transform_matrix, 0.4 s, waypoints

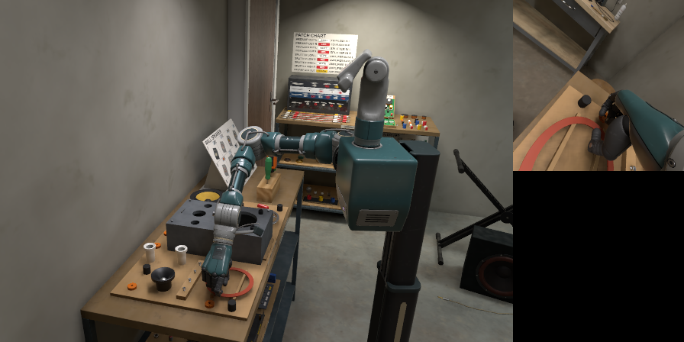R 445 59 41, 0 0 -100, 24 97 0, 14, tips 17 26 106, 17 68 108, 6 44 74, -10 40 66, -21 39 60. Base. Camera 363 1077 836, -1 -93 -37, -100 0 2
matrix: -0.971 0.239 -0.001 0.445 0.239 0.971 0.005 0.059 0.003 0.004 -1.000 0.041; gripper: 0.014; thumb: 0.017 0.026 0.106; index: 0.017 0.068 0.108; middle: 0.006 0.044 0.074; ring: -0.010 0.040 0.066; little: -0.021 0.039 0.060
base: 0.000 0.000 0.000

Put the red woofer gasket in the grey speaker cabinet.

matrix: -0.971 0.239 -0.001 0.444 0.239 0.971 0.005 0.060 0.002 0.004 -1.000 0.017; thumb: 0.017 0.026 0.107; index: 0.017 0.067 0.108
